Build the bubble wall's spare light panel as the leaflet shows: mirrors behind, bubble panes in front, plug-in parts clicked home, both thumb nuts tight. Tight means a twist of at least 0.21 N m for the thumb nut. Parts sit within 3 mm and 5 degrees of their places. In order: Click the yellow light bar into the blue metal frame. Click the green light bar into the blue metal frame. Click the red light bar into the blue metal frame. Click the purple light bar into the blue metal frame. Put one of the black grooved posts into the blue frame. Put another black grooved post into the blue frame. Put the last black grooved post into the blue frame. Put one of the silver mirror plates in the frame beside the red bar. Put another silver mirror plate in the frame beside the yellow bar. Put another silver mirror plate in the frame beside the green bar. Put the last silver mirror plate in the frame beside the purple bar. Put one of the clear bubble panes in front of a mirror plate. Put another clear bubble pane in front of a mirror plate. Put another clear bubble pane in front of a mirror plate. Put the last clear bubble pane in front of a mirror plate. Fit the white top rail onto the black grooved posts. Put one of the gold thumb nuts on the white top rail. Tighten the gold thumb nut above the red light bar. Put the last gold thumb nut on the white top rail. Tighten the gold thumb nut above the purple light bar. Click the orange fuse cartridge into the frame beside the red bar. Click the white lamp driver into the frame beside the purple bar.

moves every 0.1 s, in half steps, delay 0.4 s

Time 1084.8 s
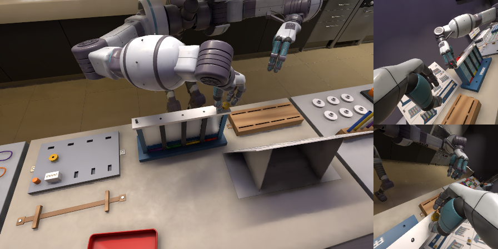C551 R537617372503600502570497572039t522529654i530588654m505588654e423592398 L587605414483589458533545583031t521468653i530417655m506416655e666592552

Rt500504500i500496500m500495500
Rt500505500i500496500m500495500
Rt499500500i500496500m500495500
Rt500499500i500496500m500495500
Ri500496500m500495500
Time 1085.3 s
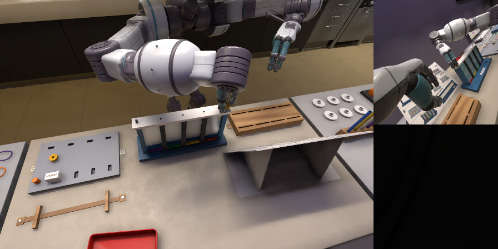C551 R537617372501600503548497588030t522533654i530584654m505583654e434592396 L587605414483589458533545583031t521468653i530417655m506416655e666593552

Ri500496500m500495500
Ri500496500m500501500
R500500500500508500500i500495500
R500502500500520500500t500504499i500499500m501498499
R498502500498536498500t500510498i499497499m501495499
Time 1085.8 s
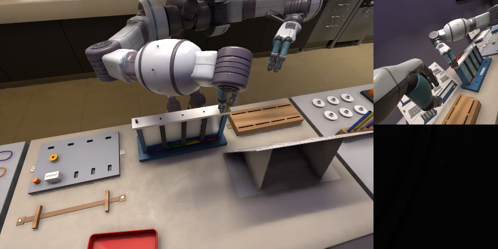C551 R537617372501600503548497587025t522532654i530579654m505576655e434592396 L587605414483589458533545583031t521468653i530417655m506416655e666593552

R500502502498548498500t501514497i499494498m500494499
R500500504500560498500t502516496i499491497m500494498e432498515
R500500502502568498500t502517496i500490497m500493498e424496521
R500498502500572498500e424488525
R502498504500574498500i500491497e430482527
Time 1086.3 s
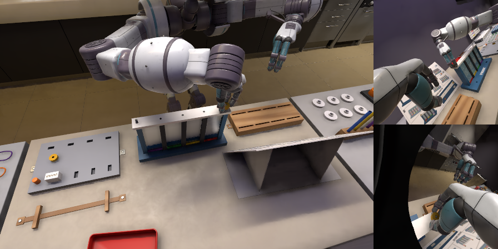C551 R537617372502600502568498573021t521534653i530576655m506575655e426591398 L587605414483589458533545583031t521468653i530417655m506416655e666593552

R502498504500574498500t503516496m501493497e438478527
R502498504500572498500e448472527
R502500504498572498500e456464527
R502500504498572498500e468462524
R502498504498572498500e480458522
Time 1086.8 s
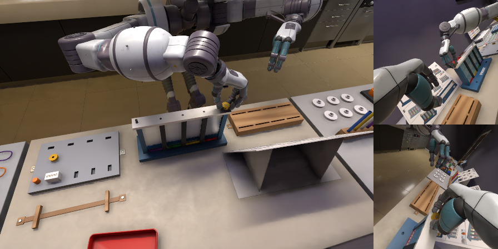C551 R537617372502600501598498521020t520535653i530575654m505575655e412588402 L587605414483589458533545583031t521468653i530417655m506416655e666593553

R502498504498572498500e494456516
R502498504498572500500e508454512
R502498504500572500500e522452506
R502498504500574500500e536456502
R504498504498574500500e548452499
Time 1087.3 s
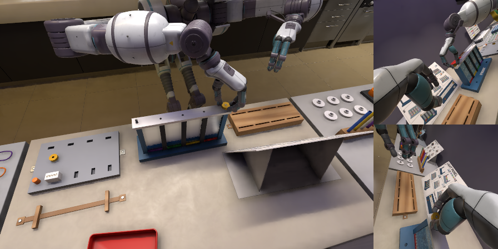C551 R538617372502600499589497455020t520535653i530575654m506576655e402578408 L587606414483589458533545583031t521468653i530417655m506416655e666592553

R504498504498572502500e560452497
R504500504498572502500e570452495
R504500504498574502500e578456495
R504498502500572502500t504515496m500491496e582460495
R504498502500564504500e578468497
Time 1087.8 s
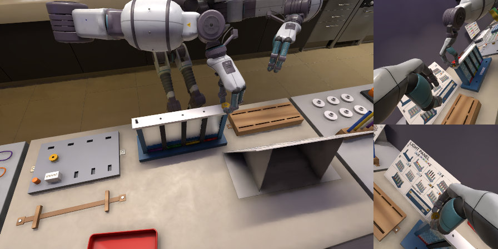C551 R538617372502600498541497409020t521536653i530576654m506576655e409567410 L587605414483589458534545583031t521468653i530417655m506416655e666592552

R502498502500556504500e568474499
R502498502500542502500e552492495
R504498504500528502500e534520482
R504498504500516502500e522532478
R504498502500508502500e514526486
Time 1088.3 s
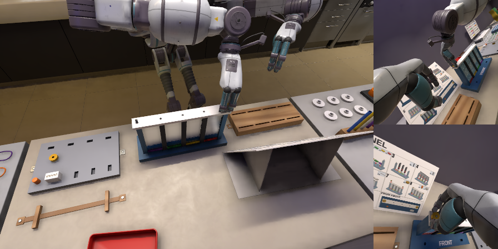C551 R538617371500600497479497402020t522536653i530576655m505576655e427557409 L587605414483589458534545583031t521468653i530417655m506416655e666592552

Re508512494
hold
hold
hold
hold
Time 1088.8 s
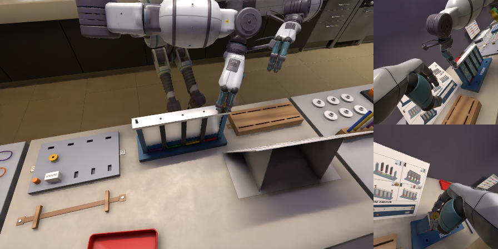C551 R538617371499600497460497408019t522536653i530577655m505576655e435561405 L587605414483589458533545583031t521468653i530417655m506416655e666593552

Rt502511497i499491497m501493497
Rt501504499i500497499m500497499
Rt500499500i500501500m500501500
hold
Rt500499500
Ri500500499m500500499
Rt500497500i500502500m500502499
Rt500494500i500507500m500507499
